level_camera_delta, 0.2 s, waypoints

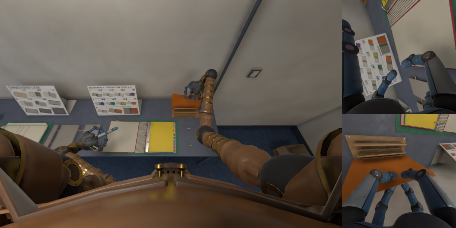R 149 805 641, -44 89 8, -63 -37 68, 22, tips 0 -20 179, 22 0 179, 0 22 178, -20 0 179. L -507 845 304, 30 70 65, 44 51 -74, 24, tips 0 22 162, 143 0 160, 0 -22 163, -146 0 158. Base. Head 0 60. Camera 1011, 0 87 49, 100 0 0

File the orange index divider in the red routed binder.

R500500500500500500492t500505500i495500500m500497500r505500500 L500500500500500500501i503500497m500500499r500500500 B500500500
